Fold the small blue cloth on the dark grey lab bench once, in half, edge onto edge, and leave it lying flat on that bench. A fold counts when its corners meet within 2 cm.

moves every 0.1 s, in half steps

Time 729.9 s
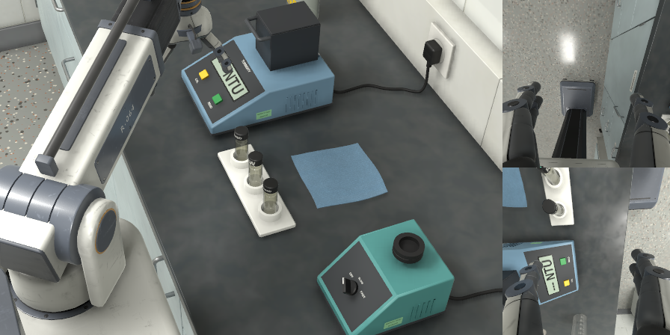C546 R474739545500600499407500464126t500425646i512574647m488574647e466682522 L368717550500600499593500537126t500575645i512426647m488426647e366662526

R499498497t500501500i500499500m500499500 L499498497
R507498494t500509500i500491500m500491500
R521498492t500512500i500488500m500488500
R542498487500502500500t500511499i500489499m500489499
R558498481t500508499i500490499m500490499
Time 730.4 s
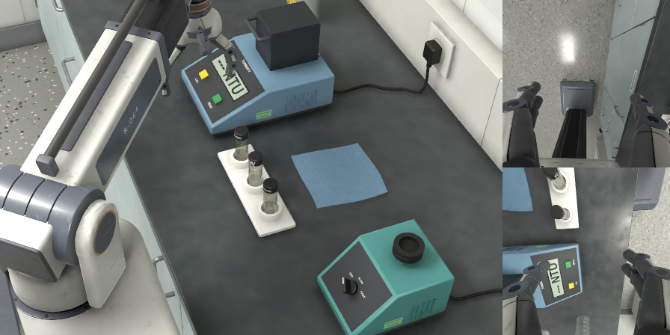C546 R480740543500600499407499464105t500438646i512560647m488560647e469683521 L368717550500600499593500537126t500575645i512426647m488426647e366662526

R576500476500504500500t500506500i500489500m500489500
R592500473t500506500i500488500m500488500
R603502469501502498500t500506500i500488500m500488500
R606506468501502498500t500507500i500488500m500488500
R606510468501504498500t500508500i500488500m500488500
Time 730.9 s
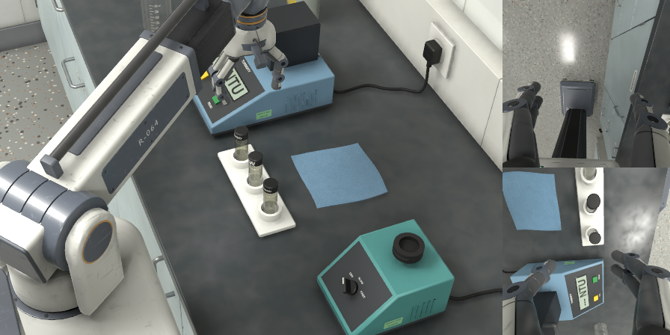C546 R504741536499600499406499467077t500448646i512543647m488543647e488683516 L368717550500600499593500537126t500575645i512426647m488426647e366662526

R605514470t500509500i500488500m500488500
R603520469501502498500t500509500i500488500m500488500
R600526470501502498500t500509500i500489500m500489500
R599530469501504498500t500509500i500495500m500495500
R598534471t500512500i500496500m500496500
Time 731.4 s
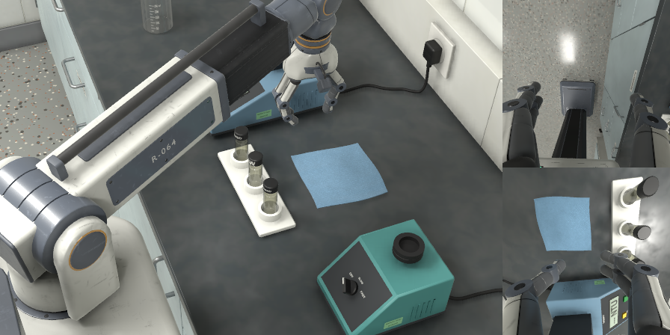C546 R530748529499600500405499469049t500462646i512528647m488528647e510688512 L368717550500600499593500537126t500575645i512426647m488426647e366662526

R588538473501504498500t500512500
R573538477t500503499i500496499m500496499
R547536485t500509498i500490498m500490498
R521534492t500503500i500498500m500498500
R504526495501502498500t500510498i500495499m500495499
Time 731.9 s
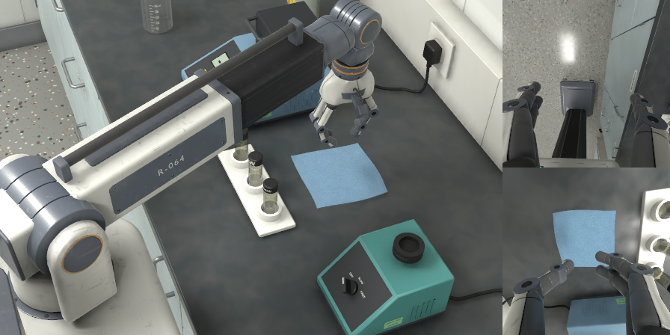C546 R543757526500600500404500470031t500473645i512521646m488521646e524696509 L368717550500600499593500537126t500575645i512426647m488426647e366662526

R499516497t500500501i500505501m500505501
Rt500498501
R498500499
hold
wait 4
R497494496
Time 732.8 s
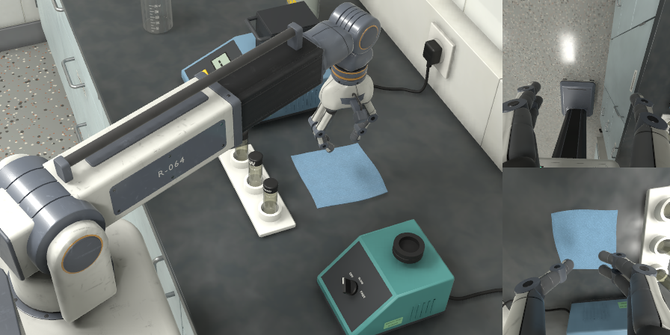C546 R543760526500600500404500471036t500473646i512526646m488526646e524698509 L368717550500600499593500537126t500575645i512426647m488426647e366662526

hold
R497494496
hold
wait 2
R500508496
R502528492
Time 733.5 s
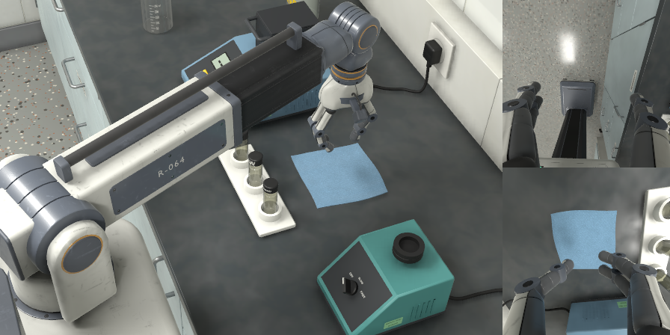C546 R543760525500600501404500471036t500473646i512526646m488526646e523698508 L368717550500600499593500537126t500575645i512426647m488426647e366662526

R502544487
R502550486
R502546487498500499500
R502538492
R500526496
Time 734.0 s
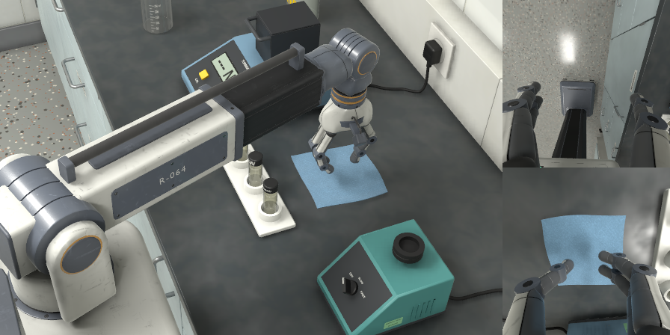C546 R544772523500600500404500471036t500473646i512526646m488526646e524708507 L368717550500600499593500537126t500575645i512426647m488426647e366662526

R499516497
R498510499
R498506499
R498504499
R499502497
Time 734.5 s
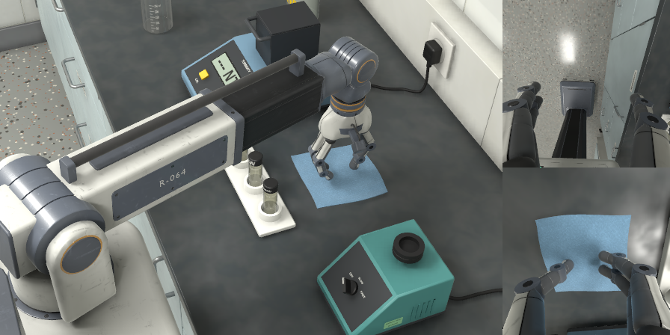C546 R544775523500600500404500471036t500473646i512526646m488526646e524711507 L368717550500600499593500537126t500575645i512426647m488426647e366662526

R499502497
R499502497
R498502499
R498502499
hold
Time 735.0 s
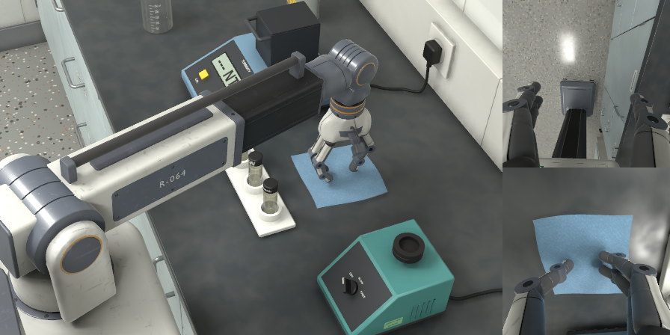C546 R544776523500600500404500471036t500473646i512526646m488526646e524712507 L368717550500600499593500537126t500575645i512426647m488426647e366662526

hold
R499498497
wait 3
R498498499
R498502499
hold
R499502497
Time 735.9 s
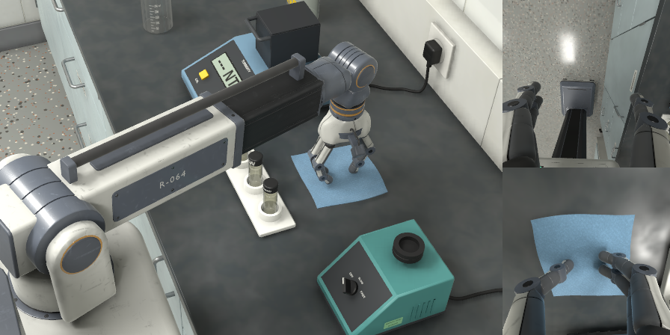C546 R544777523500600500404500471036t500473646i512526646m488526646e524713507 L368717550500600499593500537126t500575645i512426647m488426647e366662526

R499500497
hold
hold
R498500499
hold
R498502499
hold
hold
Rm500501501
Ri500501501
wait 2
R501502498t500505500i500495500m500495500
R503502499
R506502501t500505500i500495500m500495500
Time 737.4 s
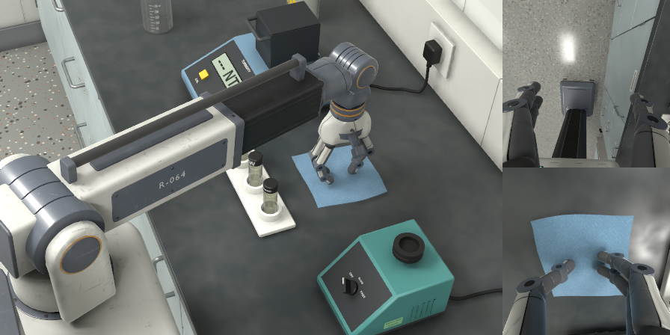C546 R544778523500600500404500471029t500476646i512522646m488522646e524713507 L368717550500600499593500537126t500575645i512426647m488426647e366662526

R508502502t500505500i500495500m500496500
R508502502t500505500i500496500m500496500
R506502501t500505500i500496500m500496500
R506500501t500504500i500496500m500496500
R506502501t500504500i500496500m500496500
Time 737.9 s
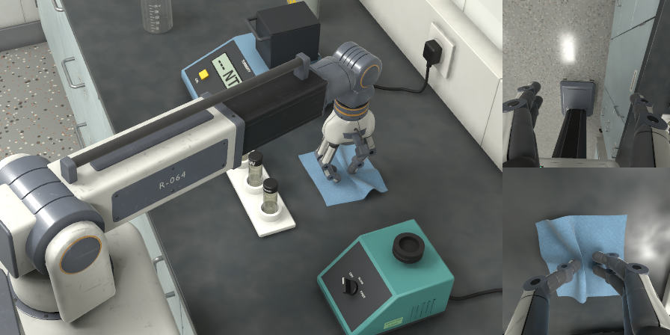C546 R546778523500600500404500471015t500484645i512516646m488516646e526713508 L368717550500600499593500537126t500575645i512426647m488426647e366662526

R508502502t500504501i500496501m500496501
R506500501t500504501i500496501m500497501
R506502501t500504500i500496500m500496500
R508502502t500505500i500495500m500495500
R508502502t500505500i500495500m500495500
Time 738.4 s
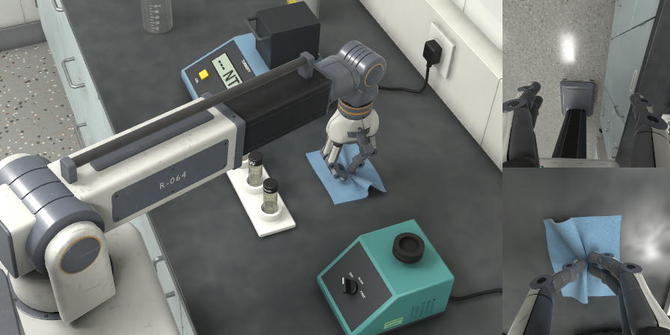C546 R547778524500600500404500471003t500490645i512510646m488511646e528713508 L368717550500600499593500537126t500575645i512426647m488426647e366662526

R508502502t500504500i500496500m500496500
Rt500505500i500495500m500495500
R503502499t500505500i500495500m500495500
Ri500495500m500495500
R501502498t500500499i500494499m500498499
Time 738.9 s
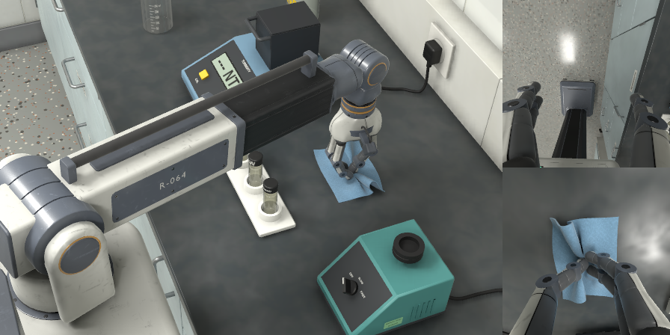C546 R549777524500600500404500471000t500495646i512506648m488507648e529713509 L368717550500600499593500537126t500575645i512426647m488426647e366662526

Rt500505498i500495498m500495498
Rt500506498
Rt500507498
hold
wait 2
R501492498502500496500
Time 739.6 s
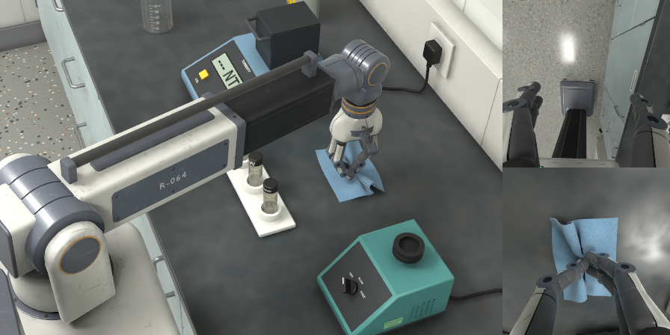C546 R549777524500600500404500471000t500495646i512505647m488507647e529713509 L368717550500600499593500537126t500575645i512426647m488426647e366662526

R504482500503500493500
R513466502506500487500
R518456504507500481500
R522454504507502477500
R523458507508502475500
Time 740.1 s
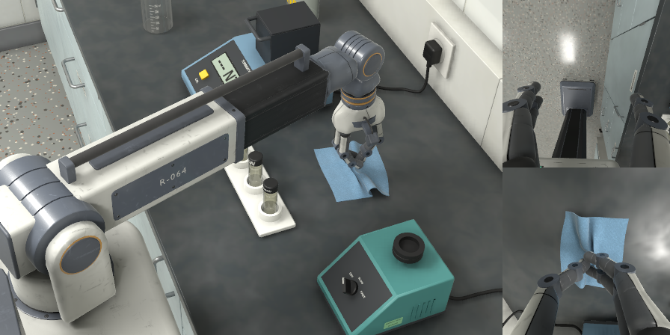C546 R553770525513599504405513472000t500497646i512504647m488505647e525708507 L368717550500600499593500537126t500575645i512426647m488426647e366662526

R528462507508500475500
R530464507508500475500t500498500i500500499m500499500
R536466508508500475500
R537470511508500475500
R533478509508500479500t500500499i500499500
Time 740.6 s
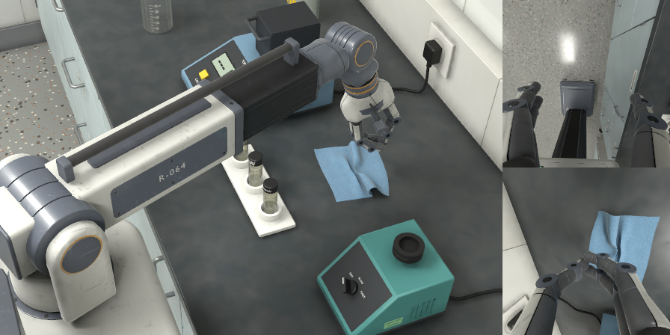C546 R562762528533594510410535474000t500495646i512505646m488505647e522704505 L368717550500600499593500537126t500575645i512426647m488426647e366662526

R523484507505500485500t500501499i500498500m500498499
R513490502
hold
R501496498501500498500
hold
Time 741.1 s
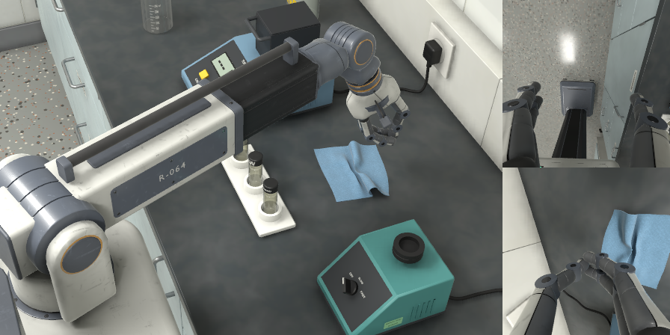C546 R565760529539591512413541474000t500495645i512504647m488504647e522703505 L368717550500600499593500537126t500575645i512426647m488426647e366662526

hold
hold
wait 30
R490502493497500505500t500499500i500501500m500501500
R479506488496500514500t500489501i500511501m500511501
R467512485493500523500t500478500i500520500m500520500
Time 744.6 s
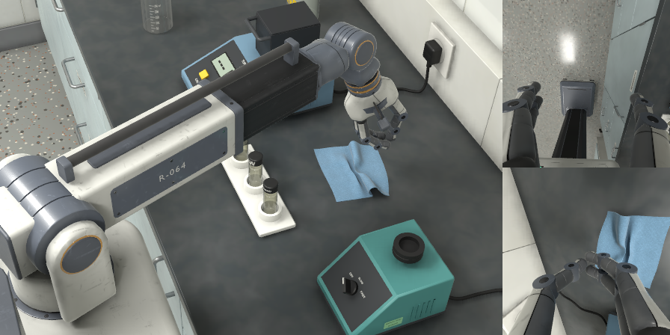C546 R563761528535593511411536474003t500489646i512509647m488510647e522703505 L368717550500600499593500537126t500575645i512426647m488426647e366662526

R460514481490500531500t500479500i500523500m500523500
R457518479488500534500t500484499i500517499
R457522479490500535500t500492500
R466532484490500535500t500496500i500504500m500504500
R475538488492500531500
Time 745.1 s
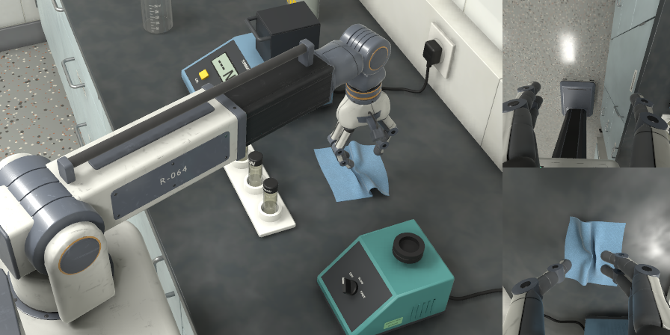C546 R553768523506600502404507472043t500469646i512529647m488529647e528705506 L368717550500600499593500537126t500575645i512426647m488426647e366662526

R487536494493500519500
R494528495
R497514496499500502500
R499504497
hold
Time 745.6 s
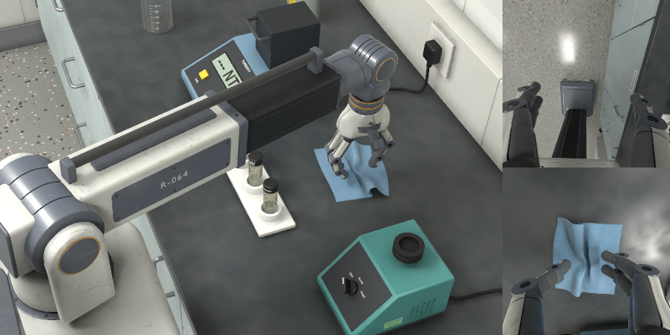C546 R552774523500600500404500472044t500469646i512530647m488530647e531710507 L368717550500600499593500537126t500575645i512426647m488426647e366662526

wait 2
R498500499
R498510499502498501500
R498516499
R498514499
R498508499
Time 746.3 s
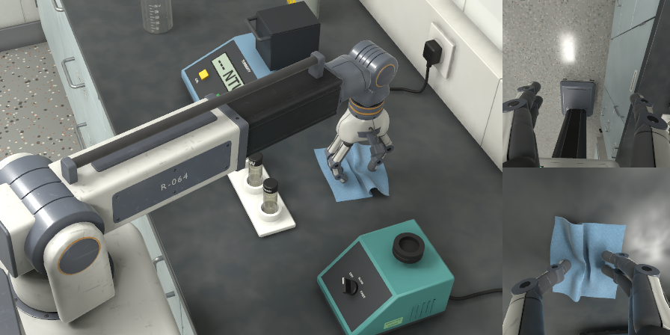C546 R551777523500600500404500471044t500469646i512530647m488530647e531713507 L368717550500600499593500537126t500575645i512426647m488426647e366662526

R498504499
R499502497
R499502497
hold
hold
Rt500481500i500516501m500516501
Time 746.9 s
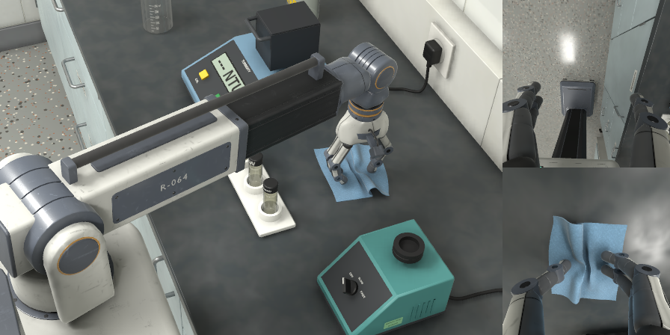C546 R551778523500600500404500471044t500468646i512530646m488530647e532713507 L368717550500600499593500537126t500575645i512426647m488426647e366662526

R500502500
Ri500516500m500516500
Ri500511499m500511499
hold
R499502497i500504500m500504500
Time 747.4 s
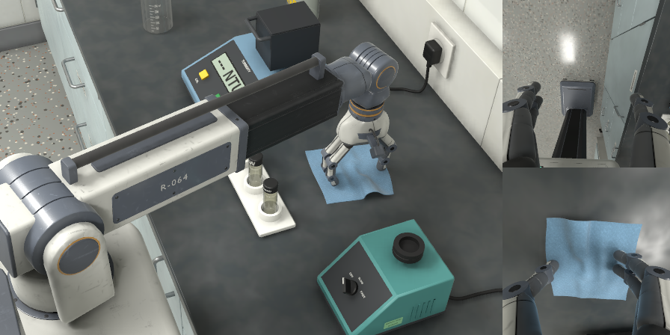C546 R552778523499600500404499471081t500450646i512548646m488548646e532713508 L368717550500600499593500537126t500575645i512426647m488426647e366662526

hold
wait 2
R497486496t500505500i500495500m500496500
R497472496t500513500i500487500m500488500
R498466499m500488500
R498470499501502498500t500508500i500488500m500488500
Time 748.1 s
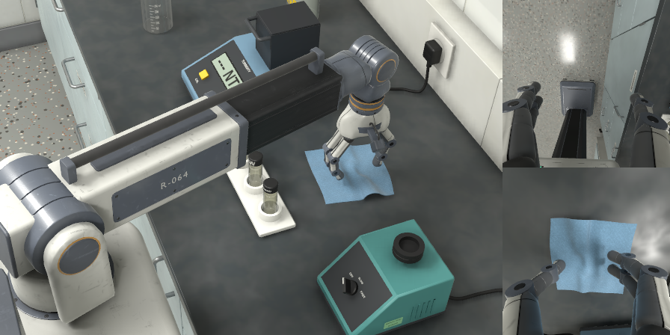C546 R551773523500600500404500471059t500462646i512537646m488538647e531710507 L368717550500600499593500537126t500575645i512426647m488426647e366662526

R498474499498506499500t500511500i500488500m500488500
R496476498498506499500t500501500i500499500m500499500
R494476499500506500500t500511498i500493499m500493499
R489480499500506500500t500504500i500497500m500496500
R486484502500508500500t500505500i500496500m500495500
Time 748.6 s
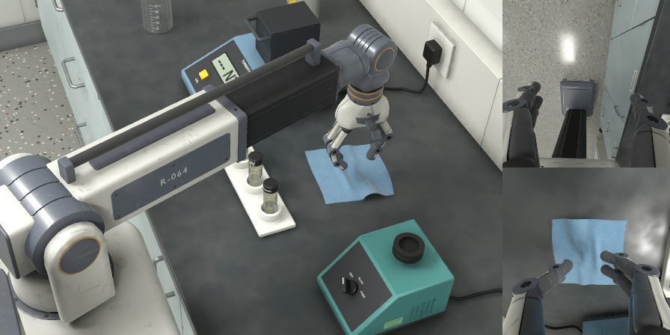C546 R550769523500600500403500476040t500472645i512528646m488529646e530706508 L368717550500600499593500537126t500575645i512426647m488426647e366662526

R486490502501508498500t500504500i500497500m500497500
R488494501t500513496i500490498m500490498
R493494501500504500500t500503500i500498500m500497500
R496496500t500496501i500501501m500501501
Ri500504501
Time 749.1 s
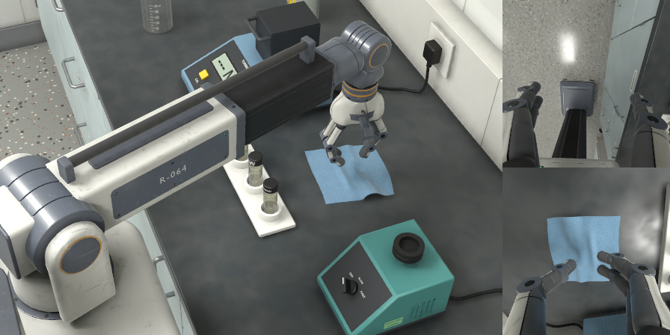C546 R548768524501600500402501480032t500475645i512524646m488524647e528705508 L368717550500600499593500537126t500575645i512426647m488426647e366662526

hold
R498496499m500501500
hold
R498506499
R501522498
R501534498
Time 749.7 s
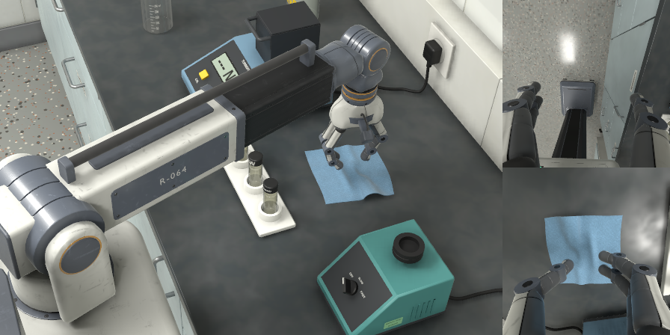C546 R548771524501600500402501480036t500473645i512526646m488526647e528707508 L368717550500600499593500537126t500575645i512426647m488426647e366662526

R499536497
R498532499
R498526499
R498518499
R499510497
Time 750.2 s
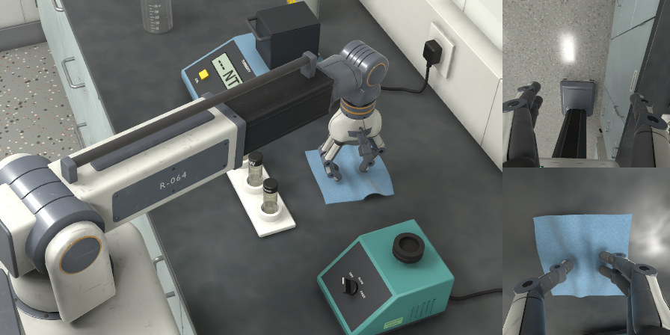C546 R548778524500600500402500480035t500473645i512526646m488526646e528713508 L368717550500600499593500537126t500575645i512426647m488426647e366662526

R499506497
hold
R501504498i500501501
hold
Rm500501501
R499502497
Ri500501501m500501501
hold
Ri500501501m500502501
Rt500504500i500497500m500497500
R503502499i500495500m500495500
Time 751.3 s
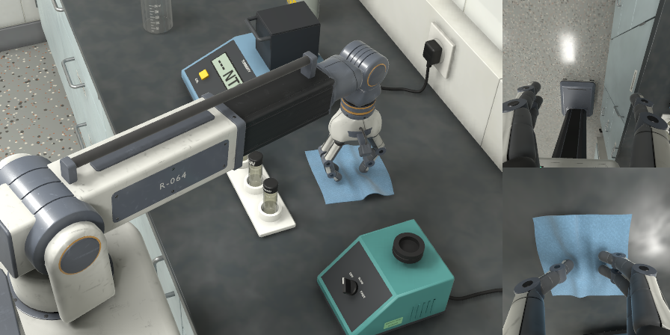C546 R548778524500600500402500480034t500474645i512525646m488525647e529713508 L368717550500600499593500537126t500575645i512426647m488426647e366662526

R504502500t500505500
R507502499t500505500i500496500m500495500
R509502500t500504500i500496500m500496500
R509500500t500504500m500496500
R506500501t500504501i500497501m500496501
